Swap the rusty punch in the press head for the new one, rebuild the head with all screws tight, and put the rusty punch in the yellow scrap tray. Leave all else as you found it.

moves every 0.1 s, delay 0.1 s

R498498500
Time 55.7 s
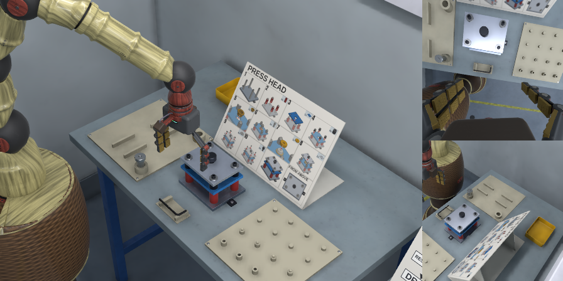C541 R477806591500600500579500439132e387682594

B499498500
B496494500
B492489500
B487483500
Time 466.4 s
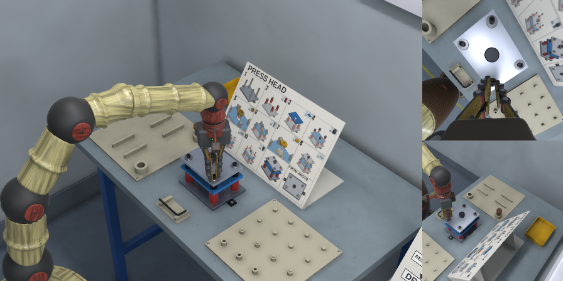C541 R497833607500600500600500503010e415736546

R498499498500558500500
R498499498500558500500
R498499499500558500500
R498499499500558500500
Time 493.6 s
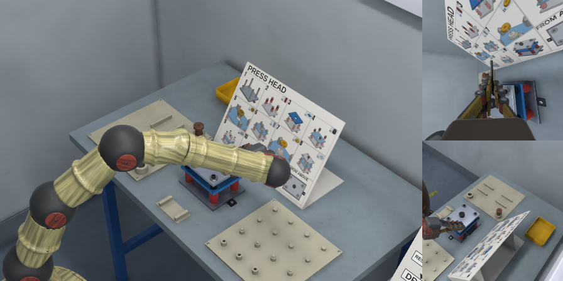C541 R519826620474549583531586459005e445749537

R502501500497504509500
R501501500497505508500
R500501499498505506500
R500500499499505504500
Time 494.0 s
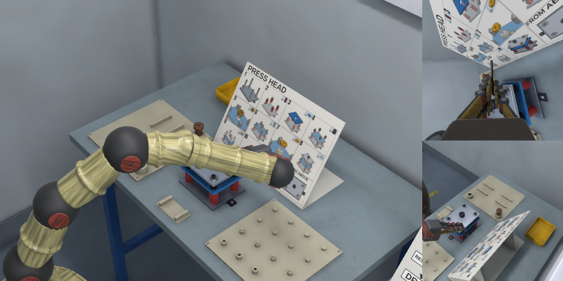C541 R521827620473550582519587454005e447751538

R500500499499504502500
R499500499
R498499500500498499500
hold
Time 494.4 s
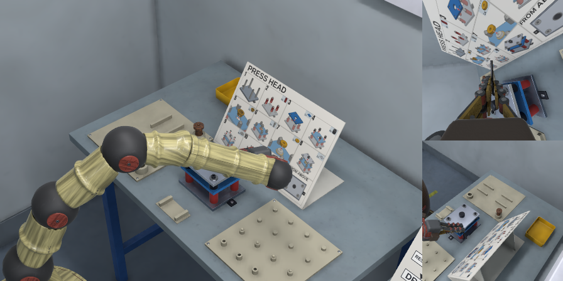C541 R521828620475550583514587452005e446750537

R499499500500498500500
hold
hold
hold
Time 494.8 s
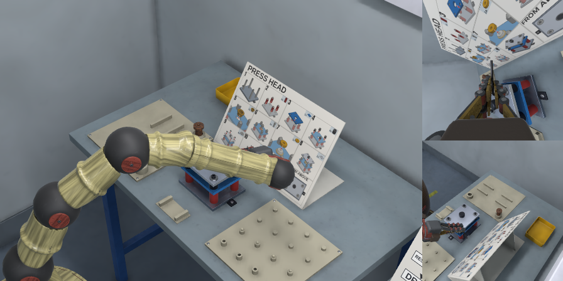C541 R521828620472550582515587453005e447751538

R498499501500496500500
R498500502500493500500
R499500502500494500500
R499499500
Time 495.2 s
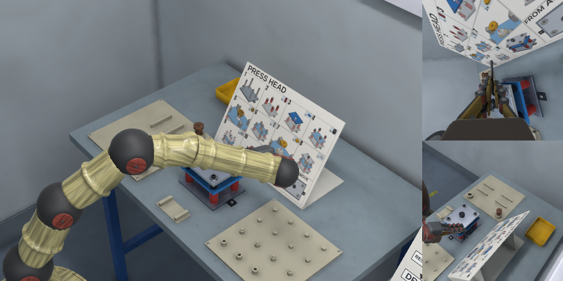C541 R521828621467550580518587454005e450753539

R498499498500505499500
R498499497500510499500
hold
R499500500499500500500
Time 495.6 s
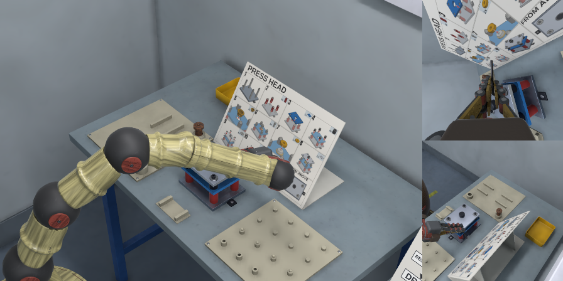C541 R521828620474549583515587453005e447751538

hold
hold
hold
R498498500500500499511
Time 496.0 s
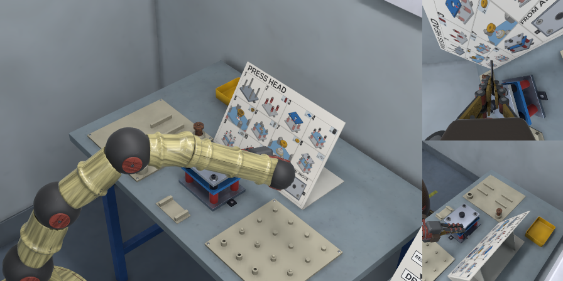C541 R521828620472550582515587453005e448752538

hold
hold
hold
hold
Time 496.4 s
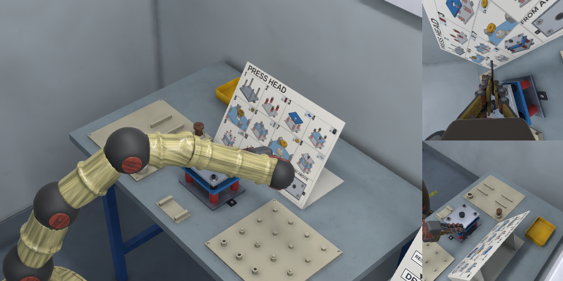C541 R521828620472550582515587453006e447751538

hold
hold
hold
hold
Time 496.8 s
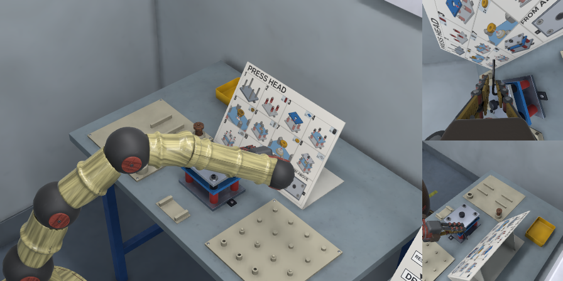C541 R521828620473550582516587453017e447751538

hold
R499497500496500499500
R499496500490500499500
R499496502484500498500
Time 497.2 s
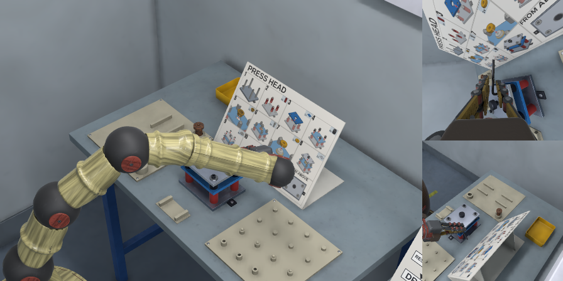C541 R521828620473554580516584449017e447751538

R499498502479499498500
R499498503475499496500
R499498502472498494500
R497496502470498492500
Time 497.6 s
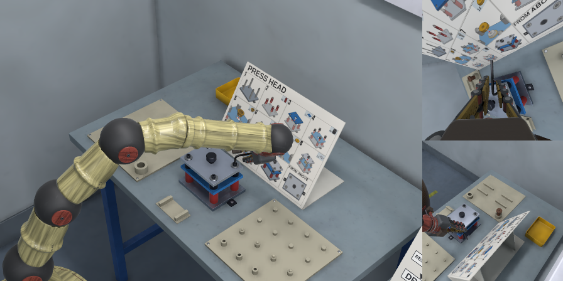C541 R521828621475577558520563425017e444749543

R495497502469498491500
R493497501471498491500
R492497500473498491500
R492497499477498492500
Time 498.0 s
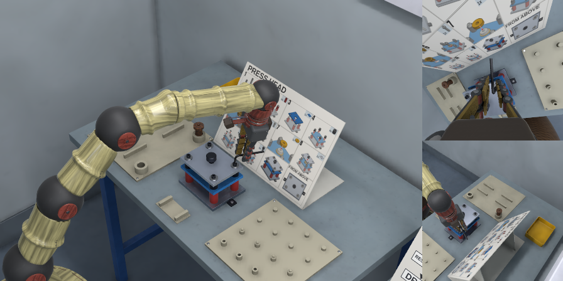C541 R520827622486597519528523407017e440749554

R493498499482498494483
R496498499490499497500
hold
hold
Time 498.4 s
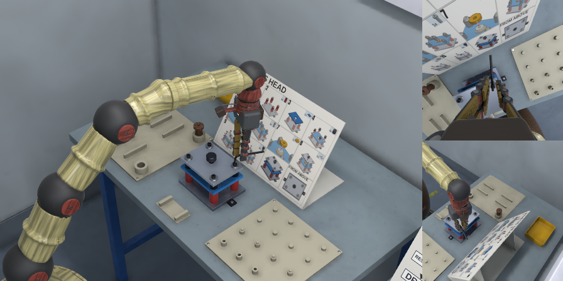C541 R518827622493600498531500405017e438750562

hold
hold
hold
hold
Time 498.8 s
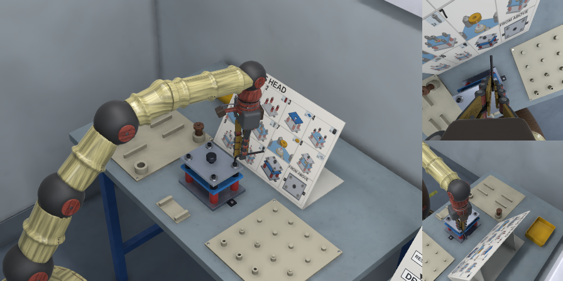C541 R518827622493600498531500405006e438750562

hold
hold
hold
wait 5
R498499498500503498500
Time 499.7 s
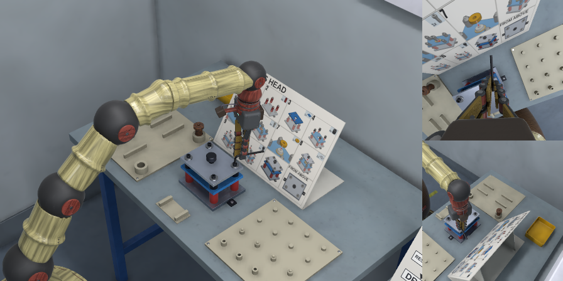C541 R518827622493600498531501405005e438750562

R497498497500509494500
R497498496499518493500
R498499494499527496500
R499500493499533500500
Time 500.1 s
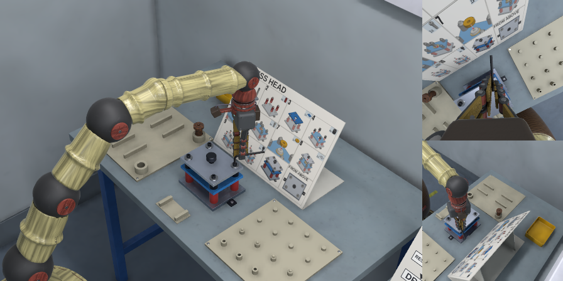C541 R518827621500600499517499402005e433747560

R498500493499535500500
R497500493499536500500
R496500493499536500500
R496500493499536500500
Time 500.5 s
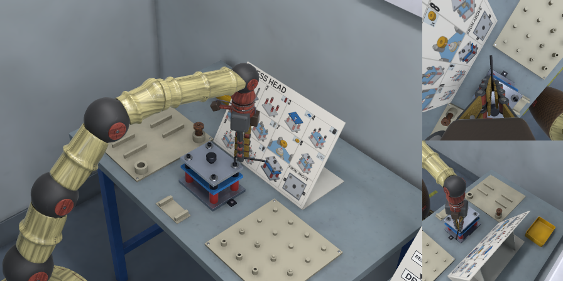C541 R517827619499600499468499405005e433746558

R495500494499536500500
R494500494499536500500
R494500495499536500500
R493500495499536500500
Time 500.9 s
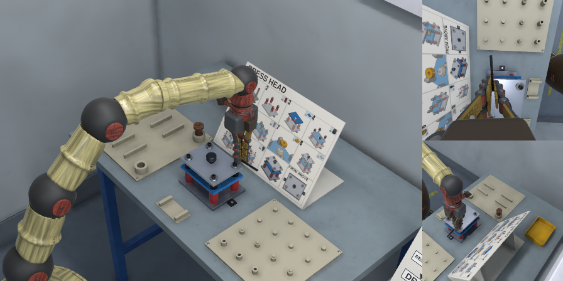C541 R516827617499600500425499433005e431744556

R493500496499536501500
R492500497499536501500
R493499498499532501500
R493499498499528501500
